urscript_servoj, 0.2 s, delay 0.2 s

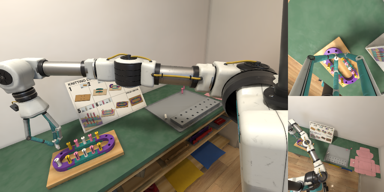R joints 110 -14 -86 20 -90 100 -45, 710 140 910, -2 -3 -100, -18 -98 3, 7, tips 0 -9 199, 10 5 199, -8 5 199. Torso joints 205. Base. Camera 159 288 1271, 48 -76 -44, -87 -49 -11
servoj([1.9196, -0.2371, -1.5030, 0.3577, -1.5631, 1.7485, -0.7924])
rq_move(245)
set_thumb([0.000, -0.009, 0.199])
set_index([0.010, 0.005, 0.199])
set_middle([-0.008, 0.005, 0.199])
set_torso([0.205])
set_base([0.000, 0.000, 0.0000])

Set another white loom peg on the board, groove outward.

servoj([1.8883, -0.2290, -1.5125, 0.3822, -1.5748, 1.7096, -0.7794])
rq_move(255)
set_thumb([0.000, -0.001, 0.196])
set_index([-0.002, -0.001, 0.195])
set_middle([0.003, 0.000, 0.194])
set_base([0.000, 0.000, 0.0005])
